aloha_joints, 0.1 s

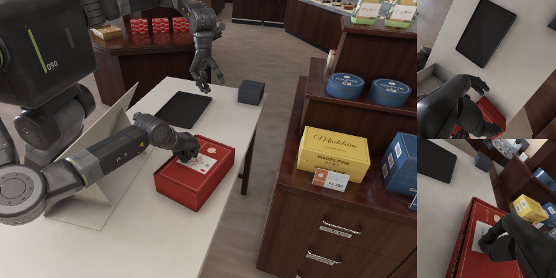R joints 52 30 -76 101 54 -50 8, 413 15 892, -2 6 -100, 50 87 5, 0, tips 15 44 123, 23 48 125, 6 46 123, -10 43 57, -22 41 52. L joints 100 62 -105 111 -87 77 26, 439 275 1037, 59 -30 -75, 71 -25 66, 70, tips 15 -5 125, 24 -90 126, 6 -89 125, -10 -40 66, -21 -39 59. Torso joints 390. Base. Camera 667 -560 1470, -22 75 -62, 96 29 1
[1.739, 1.085, -1.838, 1.944, -1.516, 1.337, 0.455, 0.73, 0.015, -0.005, 0.125, 0.024, -0.090, 0.126, 0.006, -0.089, 0.125, -0.010, -0.040, 0.066, -0.021, -0.039, 0.059, 0.905, 0.517, -1.324, 1.757, 0.949, -0.876, 0.147, 0.00, 0.015, 0.044, 0.123, 0.023, 0.048, 0.125, 0.006, 0.046, 0.123, -0.010, 0.043, 0.057, -0.022, 0.041, 0.052, 0.390, 0.000, 0.000, 0.000]

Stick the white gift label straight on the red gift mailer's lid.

[1.740, 1.086, -1.837, 1.946, -1.515, 1.337, 0.456, 0.73, 0.015, -0.005, 0.125, 0.024, -0.090, 0.126, 0.006, -0.089, 0.125, -0.010, -0.040, 0.066, -0.021, -0.039, 0.059, 0.930, 0.536, -1.306, 1.796, 0.974, -0.911, 0.159, 0.00, 0.017, 0.062, 0.115, 0.021, 0.041, 0.121, 0.005, 0.042, 0.120, -0.011, 0.043, 0.056, -0.022, 0.041, 0.052, 0.390, 0.000, 0.000, 0.000]
